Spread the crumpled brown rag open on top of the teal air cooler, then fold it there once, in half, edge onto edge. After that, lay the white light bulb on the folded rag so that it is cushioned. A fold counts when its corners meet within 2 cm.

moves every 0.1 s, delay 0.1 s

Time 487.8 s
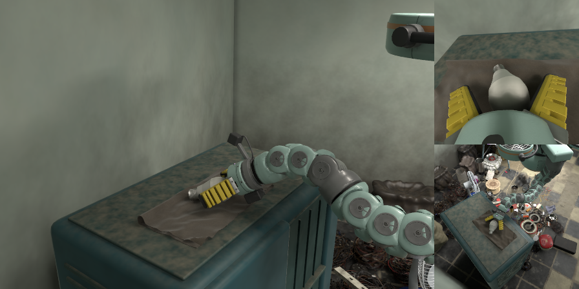C520 R497596448420550533538500593087e564585401

R502497499
R506490498
R509484496500500501500
R510481496
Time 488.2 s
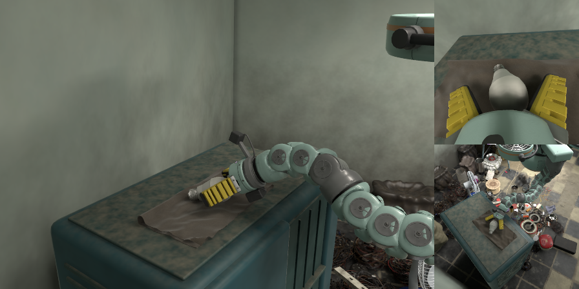C520 R499593447420550533538500593087e564584399

R511480495
R511480495501500500500
R513477495501500501500
R515472494
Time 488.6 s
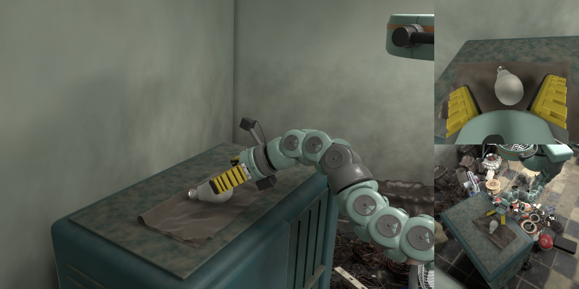C520 R503585445419549533538500593087e564581397

R518467492
R519464492500500501500
R517467493
R513474494
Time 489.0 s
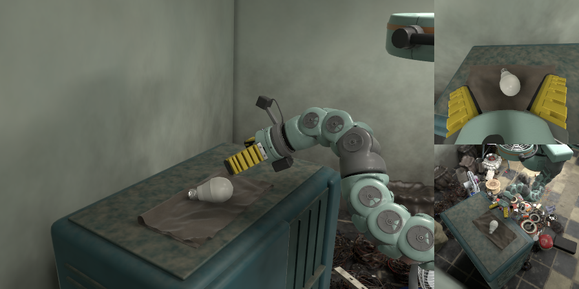C520 R512570442418547534539500592087e563573395

R508483496
R503493498
Re499495497
hold
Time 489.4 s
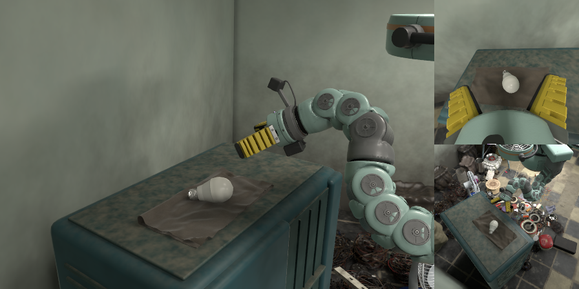C520 R515564440418547534538500592087e563570395

hold
hold
hold
hold
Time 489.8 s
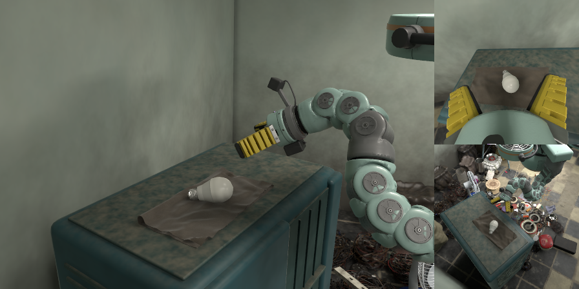C520 R515564440419547534538500592087e563569394

hold
hold
hold
hold
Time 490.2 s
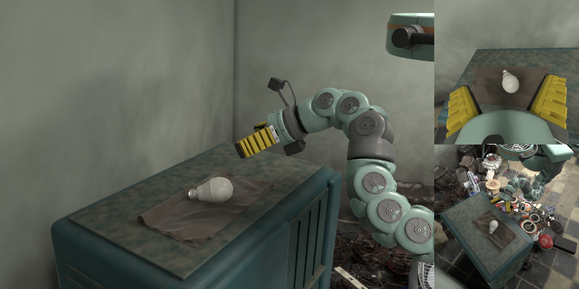C520 R515564440419547534538500592087e563569394

hold
hold
hold
hold
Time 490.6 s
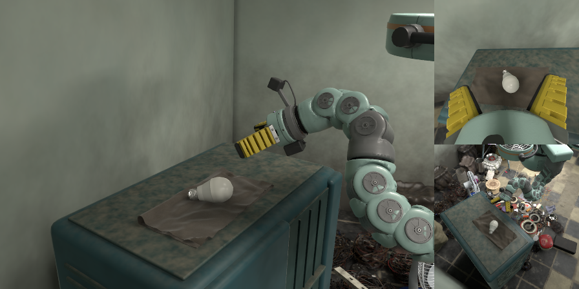C520 R515564440419547534538500592087e563569394

done
